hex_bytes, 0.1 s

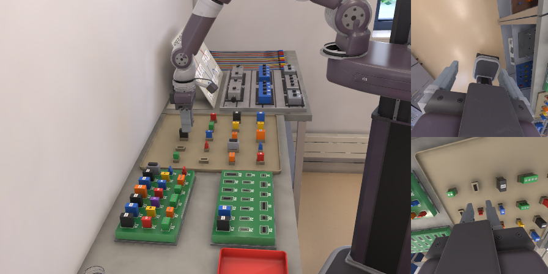R -79 555 1144, 0 100 -1, 12 0 99, 30. L 418 450 540, 0 100 0, -81 0 59, 94. Base. Camera 644, -2 46 89, 100 4 0

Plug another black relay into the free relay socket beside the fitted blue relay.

84E8D383E800800800AEF800800800800800800000800800800
